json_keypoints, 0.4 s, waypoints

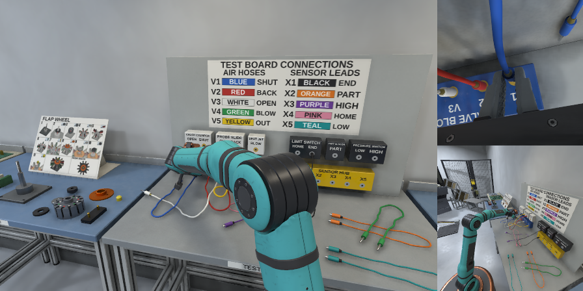R 857 419 69, 78 -8 -62, 10 99 0, 13. Base. Camera -167 163 563, 93 14 -33, 14 -99 -1
{"arm": {"points": [763.0, 428.3, 143.0, 855.4, 402.4, 69.1, 858.8, 435.5, 69.2]}, "base": [0.0, 0.0, 0.000]}

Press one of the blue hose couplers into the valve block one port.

{"arm": {"points": [769.7, 427.0, 145.2, 862.8, 407.7, 71.4, 864.9, 427.6, 71.5]}}
